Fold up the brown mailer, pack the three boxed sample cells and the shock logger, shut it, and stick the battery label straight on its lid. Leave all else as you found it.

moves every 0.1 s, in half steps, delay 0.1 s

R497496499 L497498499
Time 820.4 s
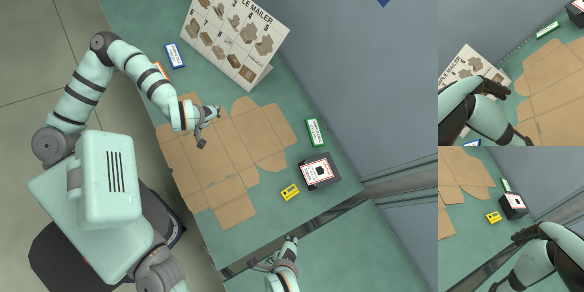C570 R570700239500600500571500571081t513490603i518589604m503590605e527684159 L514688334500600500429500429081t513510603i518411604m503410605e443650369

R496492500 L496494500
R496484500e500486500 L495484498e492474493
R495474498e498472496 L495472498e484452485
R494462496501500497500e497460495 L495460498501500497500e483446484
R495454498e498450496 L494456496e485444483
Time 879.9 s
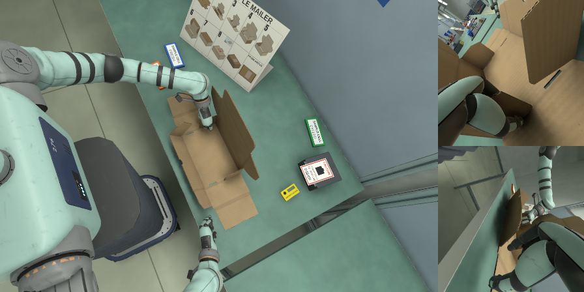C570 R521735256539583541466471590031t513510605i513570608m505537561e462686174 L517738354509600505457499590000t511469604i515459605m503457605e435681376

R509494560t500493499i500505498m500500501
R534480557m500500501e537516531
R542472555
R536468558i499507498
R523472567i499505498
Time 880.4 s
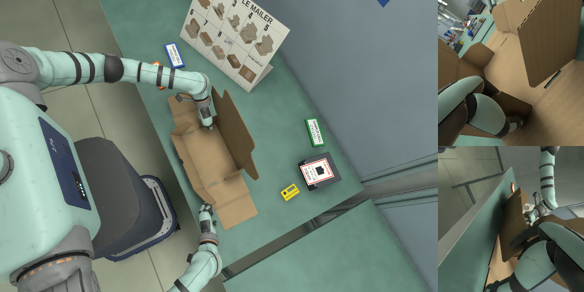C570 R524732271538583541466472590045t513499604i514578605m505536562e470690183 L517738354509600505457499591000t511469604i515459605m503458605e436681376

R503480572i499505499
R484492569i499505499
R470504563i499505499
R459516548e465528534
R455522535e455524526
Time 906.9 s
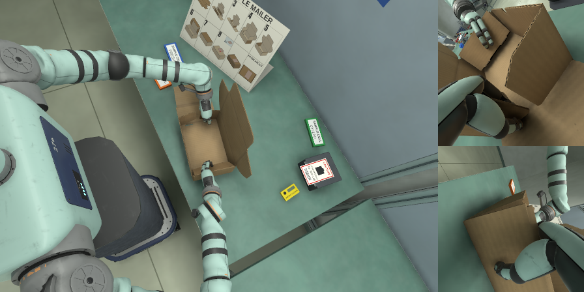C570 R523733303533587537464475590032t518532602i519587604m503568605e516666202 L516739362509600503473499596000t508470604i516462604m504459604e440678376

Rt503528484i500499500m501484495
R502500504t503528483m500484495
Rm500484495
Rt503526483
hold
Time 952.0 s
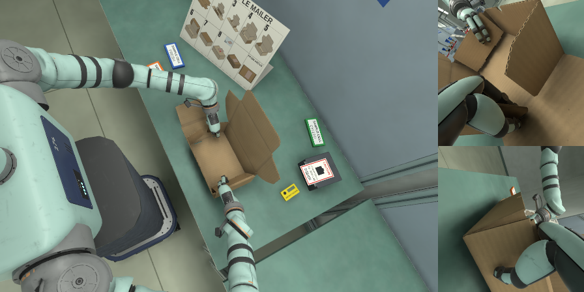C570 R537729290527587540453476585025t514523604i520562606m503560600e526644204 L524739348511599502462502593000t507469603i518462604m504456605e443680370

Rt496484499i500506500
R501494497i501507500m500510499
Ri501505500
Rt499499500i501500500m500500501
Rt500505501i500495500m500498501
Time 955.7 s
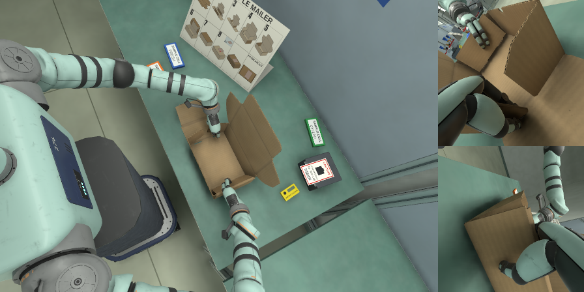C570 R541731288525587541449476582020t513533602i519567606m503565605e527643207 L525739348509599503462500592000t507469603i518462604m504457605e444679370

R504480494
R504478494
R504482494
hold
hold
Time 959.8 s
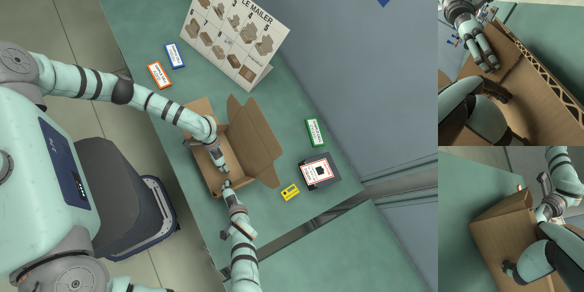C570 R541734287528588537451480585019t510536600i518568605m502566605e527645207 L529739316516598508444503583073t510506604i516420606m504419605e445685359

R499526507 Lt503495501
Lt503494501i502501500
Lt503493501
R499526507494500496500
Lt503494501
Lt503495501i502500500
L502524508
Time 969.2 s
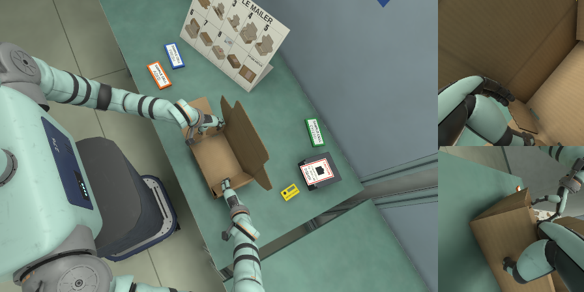C570 R541734287526588539450478584034t512539599i520589603m503582605e527644208 L519720342503600501406503465055t513494604i518428605m503425605e427695358

Ri500490501m499487501
Ri500495501m500483497
Rm500483496 Lm500503501
Rm501483496
Ri500498500m501484494
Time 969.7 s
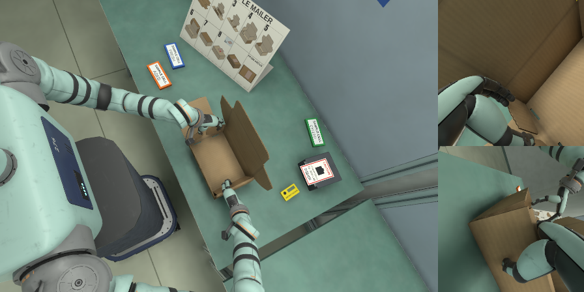C570 R541734287527588538450479584019t512538600i518577605m503563604e527644208 L519720342503600501406503465055t513494604i518428605m503426605e427695358

Rm501484494 Lm501504501
Rm501485493
Rm500485492
Lm500504501
Lm500505501
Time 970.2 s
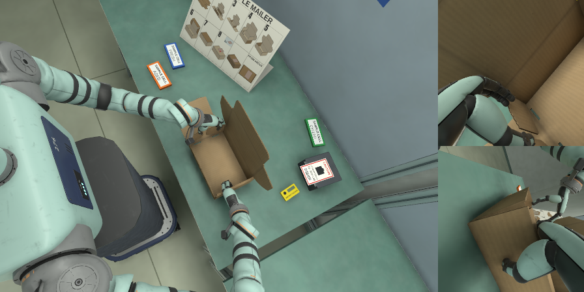C570 R541734287527589538450479584015t512538600i518577605m503554602e527644208 L519720342503600501406503466055t513494604i518428605m504426605e427695358

hold
R499512503
R499518503504494498500
R499522503501494497500 Lm500506501
R497524504502496499500
R497526504 L498510501498500505500
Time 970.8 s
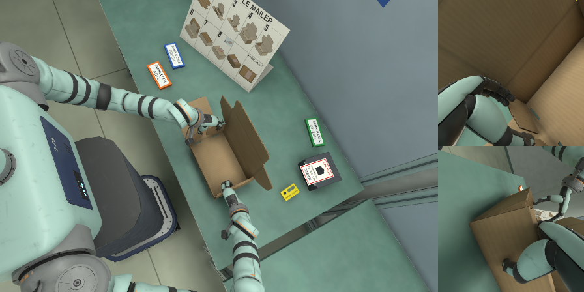C570 R541734287527589537450481584015t511538600i518577605m502554601e528644209 L519720342503600501406504466055t513494604i518428605m504426606e428695358

R499526503504496498500 Lm499506500
hold
hold
hold
hold
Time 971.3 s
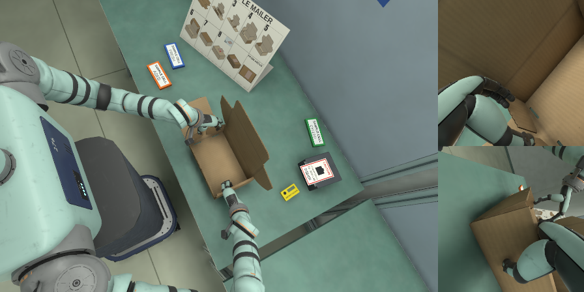C570 R541734287527589536450481584015t511538600i518576605m502554601e528643209 L519720342503600501406503466053t513494604i518428605m503430605e428695357

Lm501501501
hold
Lm501499501
Lm500498501
Lm500497501
hold
Rt499492503 Lm500496502
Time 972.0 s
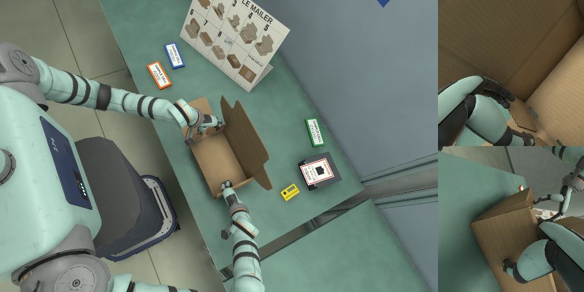C570 R541734287527589536450481584015t511538600i518576605m502554601e528643209 L518720342502600501406502465052t513494604i518428605m504431605e428695357

Rt498487504 Lm500496502
Rt498485504i500498500 Lm500495502
Ri499495500 Lm500494502
Rt501502500i499493500 Lm500493502
Rt502508499i499492500 Lm500492502
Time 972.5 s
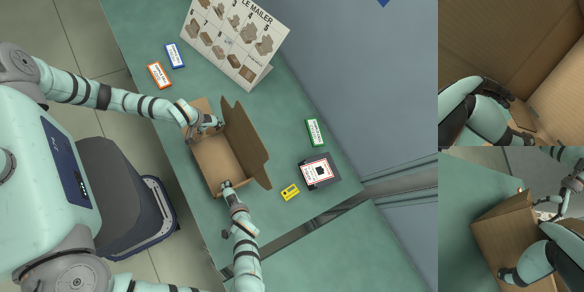C570 R540735288524589538449478583026t508523604i517572605m502551600e528644210 L518720342502600501406502465052t513494604i518428605m504431605e427695357

Lm500492502
Lm500491502
hold
Lm500490502
Lm500489502
hold
Lm500488501
Ri500510500m500508499
Ri500517499m501509499 Lm500487501
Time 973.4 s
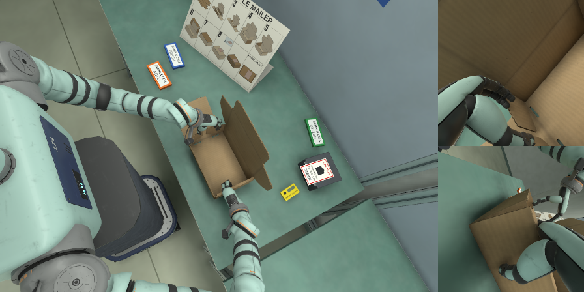C570 R540735288524589538449478583016t510530604i517567605m502551600e528644210 L518720342502600501406502465053t513494604i518428605m503430605e427695357

Ri500518498m502508498
Rt500502499i500515497m501511500
Ri500504499m499507501
Ri500498500m498503502
Lm500488501
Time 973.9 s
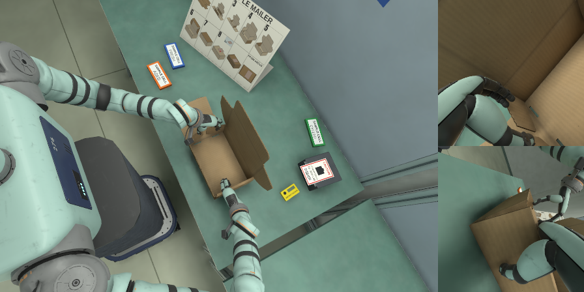C570 R540735288524589538449479583032t510532603i517587603m503565599e528644210 L518720342502600501406502465054t513494604i518428605m503428605e427695357

hold
hold
Rt500502499
Lm501491502
hold
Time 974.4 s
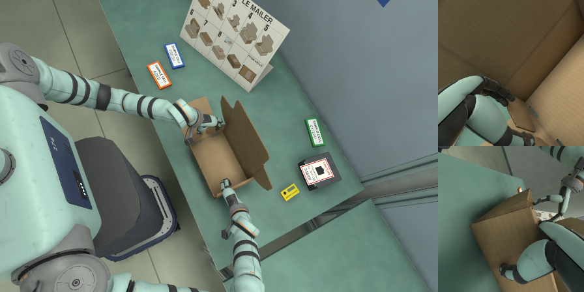C570 R540735288524589538449479583030t510532603i517585603m502564600e528644210 L518720342503600501406503465056t513494604i518428605m503424605e427695357

Lm501493502
L503500501500500500500m501494501
Lm501496501
hold
Lm500502501
Lm500504501
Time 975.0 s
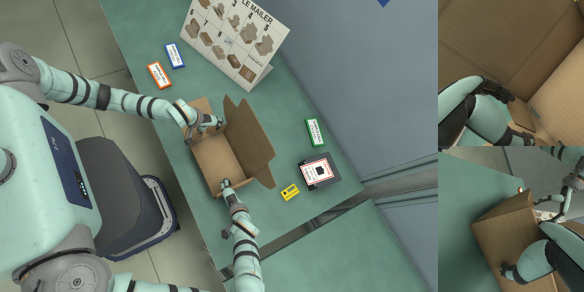C570 R540735288525589538449479584030t510532603i517584603m502564600e528644210 L518719342504600501406504465058t513494604i518428605m504419606e427696357

L503500501500500500500m500505500
Lm500506500
Lm500506499
Lm500505499
Lt500503500i500497500m500502499
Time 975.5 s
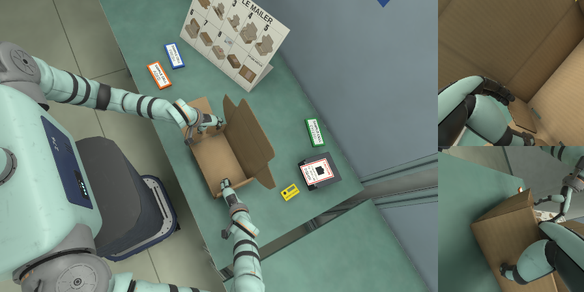C570 R540735288525589537449479584030t510532602i517584603m502564600e528644210 L519719343504600502406504465055t513494604i518428605m504425606e427696357

R502514499504498494500 Lt500504500i500496500m499498500
R502510499 L502498499m499496500
R502504499505498496500 L502496499499500503500i500498500
R500500500506498495500 L500494500496502506500m500497500
R500498500505498496500 L497494499
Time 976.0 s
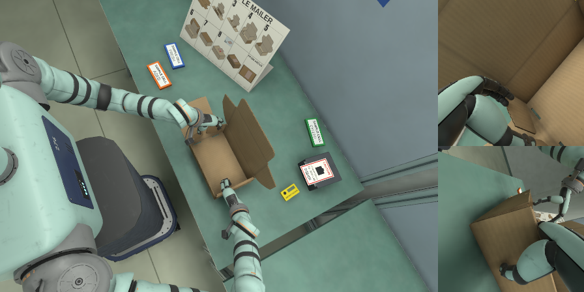C570 R540735288524589539449478583030t510532603i517584603m502564600e528644209 L519719342503600501406503465061t513498604i518424606m503424605e427696357

Ri500501500 L496494500499502503500
L492496502500504500500
Ri500501499 L492498502500504500500
Ri500501499 L495502503
L498504501
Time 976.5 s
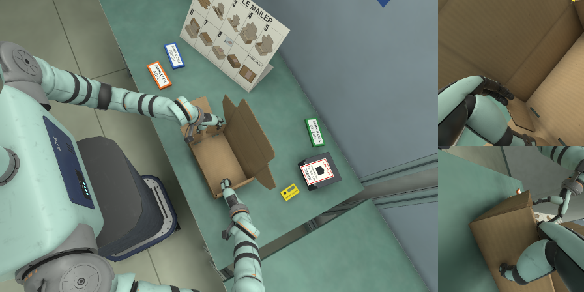C570 R541734288525588540448477582031t511531603i517585603m502564600e527645208 L518719342501600500405501468062t513498604i518424606m503423605e427695358

L500504500
L497504499
L497504499
hold
L498504501m501500500
hold
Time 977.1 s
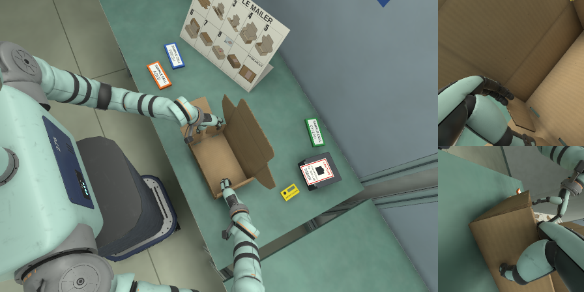C570 R541734288525588540448477582031t511531603i517586602m502564600e527645208 L518719343501600500405501468062t512498604i518424606m503423605e427695358

hold
Lt501501500m500500501
Lt501502500i500499500m500499501
Rt500501500 L497492499t501507500i500495500m500494501
Rt500499500 L497480499t501508500m500493501
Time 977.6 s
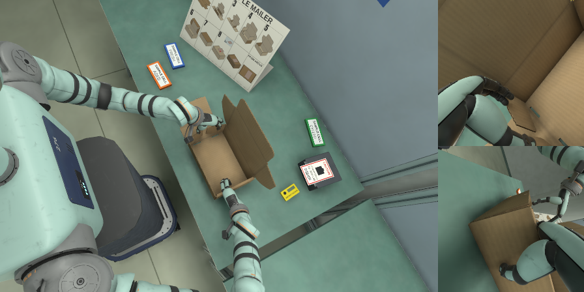C570 R541734288525588540448477582031t511531603i517586602m502564600e527645208 L518719343501600500405501468066t513500604i518422606m504422605e427695358

R500490500499500498500t500499500i500501500m500501500 L499474498499506498500t500504500
R500476500496502495500t500498500i500503500m500502500 L499474494501512497500t499500500m500499500
R496454500488506494500t500496501m500504501 L498482487504522498500t500498500
R490434498481510493500t501482501i500503501m500510503 L499488483503530496500
R487428495476512496500t501476501i501499502m501511503 L500492482503534496500
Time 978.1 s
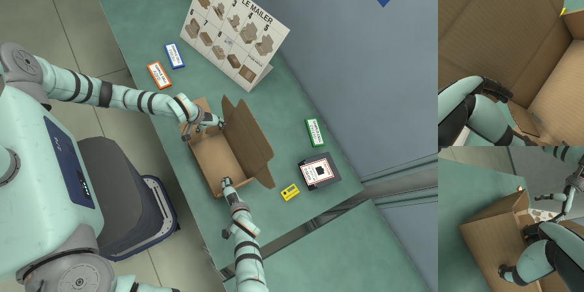C570 R541728287529589534450484585038t511528603i517589602m502567601e528639207 L518714340502600501402502480072t513503604i518419606m504418606e428694359

R487434491477516502500t502480501m501509503 L500494482505536496500
R498452486485520511500t501488500i501495502m501503502 L501494484503536496500
R511470481495522522500t501494500i500495501m501499501 L501492484503536496500
R521480479500522529500i500494501 L502494481503536496500
R523484478500522529500i500495500 L503494479503536496500
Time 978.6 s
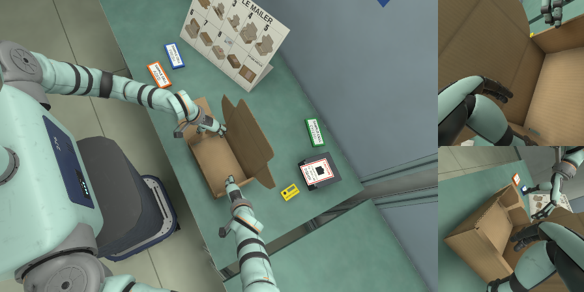C570 R541715283524596517467492594064t512504604i518585605m503576605e529620208 L519713336506600504401506514072t513503604i518419606m504418606e429691366

R523486478500524529500i500496500 L503496479505536496500
R521486479502524528500i500496500 L502498481505536497500
R521484479501524526500i500496500 L502498481506536499500
R521484479501522526500i500496500 L502498481507536497500
R521486479502522528500e500494504 L502498481507536497500
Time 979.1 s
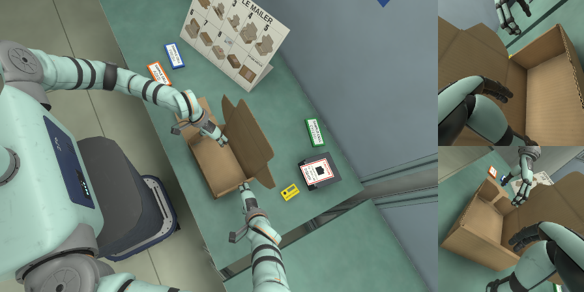C570 R548711276499599515494485599060t513503604i518577605m504575605e529612212 L521713329511599508414506551072t513503604i518419606m504418606e433685372

R520486477500524529500e500504496 L504498480505534497500
R522486476499524527500e500504496 L503500479505534497500
R522486476501522526500e501506497 L503500479506536499500
R520486477502522528500e501508497 L504506476506534499500
R519488480502524528500e499508494 L506514471504530498500
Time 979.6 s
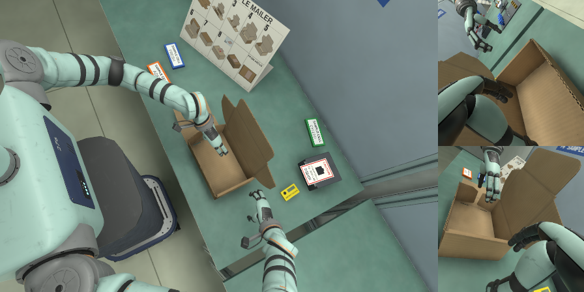C570 R553708271478596518517486597060t513503604i518576605m504575605e529612211 L523714324515598509433503575072t513503604i518419606m504418606e438681373

R520488486505524524500e498514487 L510534464503520501500
R521488492508524523500e499522485 L512558459500510504500
R519490498510526522500e499524483 L512574470
R518490505511528519500e498526481 L513580490498500501500e502508477
R517492508513528518500e498528481 L508568503e505512473
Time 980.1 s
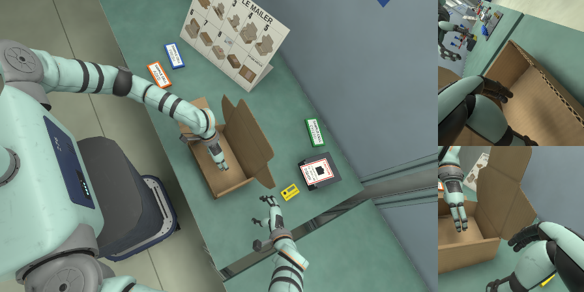C570 R559706269462587531543487589060t513503604i518576605m504575605e529616207 L527729316515599508444501583072t513503604i518419606m504418606e443683365

R518492509514528520500e497530484 L505550506e497512479
R518490509514528520500e498526487 L503538505e501508479
R517492508513528518500 L502528504
R517492508513526518500 L498522505
R519494508514526520500 L498522505
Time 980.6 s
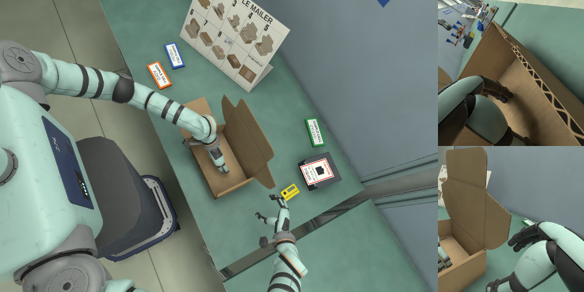C570 R564703272457573554569488571060t513503604i518576605m504575605e528623203 L529739316515599508444502583074t512505604i517419605m504418606e445684360

R523494511514528520500 Lt501498501
R523496511511528519500 Lt501497501
R520494510511528519500 L499522507501500502500
R517494512514528520500 L499522507t501496501i501498500
R506496531511522515500
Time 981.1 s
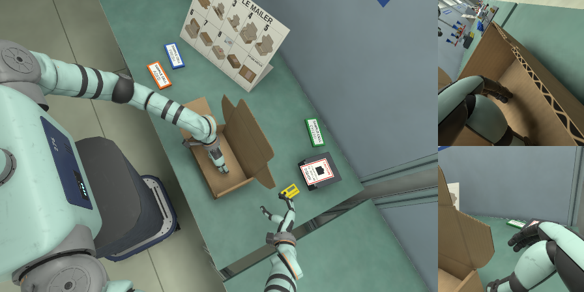C570 R570701275461557572587496549060t513503604i518576605m504575605e527627201 L529739316515599508444502583074t512505604i517419606m504418606e445684360

R491500551507514510500 Lt501496501
R488500541 Lm500499500
R497498517 Lt501493501i501502500m500501499
R503498505 Lt501489502i500505501m500503500
Lt501484502i500509501m500505500
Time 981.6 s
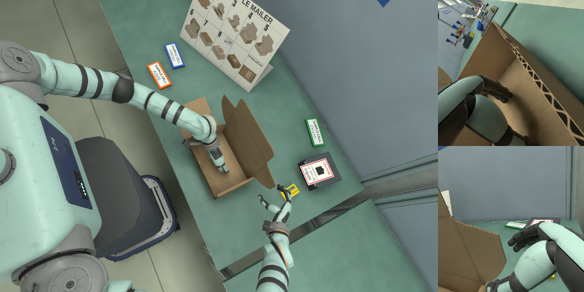C570 R568701282464553576590499544060t513503604i518576605m504575605e527629201 L529739316515599508444502583073t512504604i517419606m504418605e445684360

Lt501485501i500508501m500503500
Lt501487501i500507501
Lt501489501i500506501m500499500
R506500504 Lt501491501i501504500
Lt501493501i501503500
R504500505 Lt501494501m500499500
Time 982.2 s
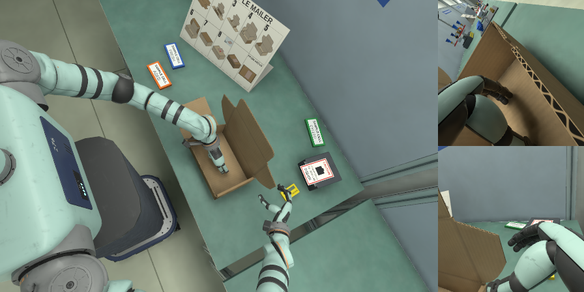C570 R568701282464553576590498544060t513503604i518576605m504575605e527629202 L529739316515599508444502583072t512504604i517419605m504421605e445684360

Lt501495501i500502501
Li500501501m500499500
R499500503 Lt500496501m500499500
R476500505
R447498510 Li501500500m500499500
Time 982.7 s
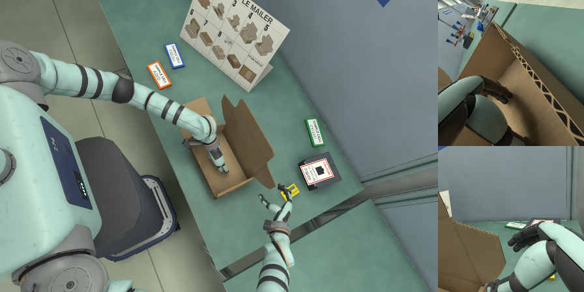C570 R567701282464553576590498544060t513503604i518576605m504575605e527629201 L529739316515599508444502583073t512505604i517419606m504420605e445684360

R432498501
R428498492 Lt501495501i501501500
R427500499e472516451
R427500515m500500501e476526463
R436500533e483532479
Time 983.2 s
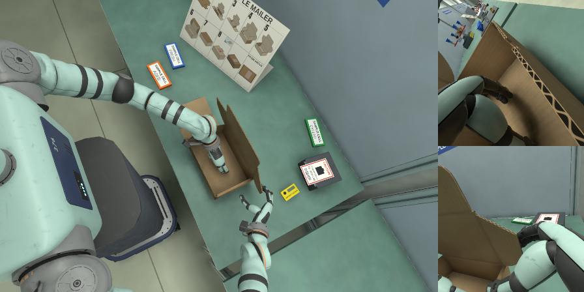C570 R550701282464553577590498543061t513503604i518577605m504577605e522632189 L529739316515599508444502583073t512505604i517419605m504419605e445684360

R444498546i501497501e498524501
R461498534i501496501e503510505 Lt500496501
R477500508i502494501e498500496
R488498475496494497500e484494476
R494500450491488495500e476486463 Lt500495501
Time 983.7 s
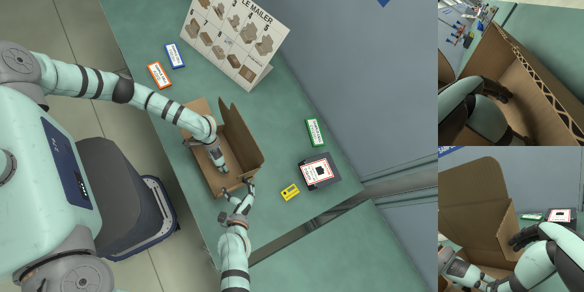C570 R538701287464553577590498543060t513503604i518576605m504576606e520636187 L529739316515599508444502583073t512505604i517419605m504419605e445685360

R499500445485484492500i500498500e484468475 Lt500494501i500502501m500501500
R500502453482480491500e500448496 Lt500493501
R502500472487486495500i500501500 Lt501493501
Ri500502500 Lt501492501i501503500m500501500
R502498504498498501500 Li501504500
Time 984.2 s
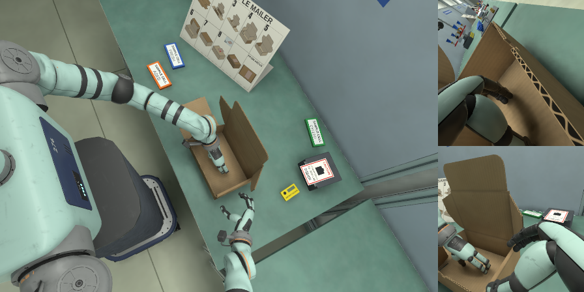C570 R536702273459564565584498555059t513503604i518573606m504576606e517628181 L529739316515599508444502583073t512505604i517419606m504420605e445685360

R502500504 Li501504500
Lt501494501i501503501
R502500504499498498500t500497500i499503500m500502500 L499520507t501495501i501502501m500499500
R500502509495488494500t500492500i499509500m500508500 L496508506t501496501i501501501
R496506515491476486500t500489499i500511499m500511499 L493490503
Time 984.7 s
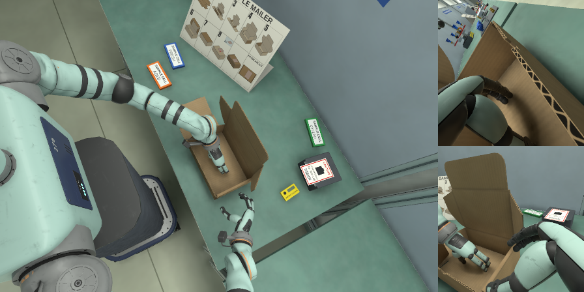C570 R536702273458565563582498557063t512502605i518577606m504577606e518626183 L529739316515599508444502583072t512504604i517418605m504420605e445685360

R493506519487472482500i500508499 L491460500m500499500
R489506519486472480500 L488428497t500501500i500499500m500499500
R484504517486472480500t500498500m500502500 L479414499
R484502514490476483500 L478426501
R492500506494486492500 L487460502
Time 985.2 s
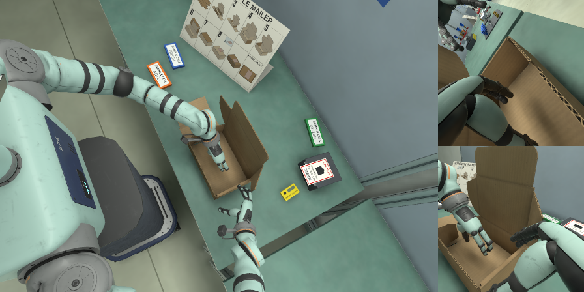C570 R535705277456577545566493575081t512492604i518587605m503587605e523622191 L527726316515599508443501582071t513502605i518419606m504419605e444683365

R498500501
hold
hold
hold
R495496503499498498500 L494492505499500498500
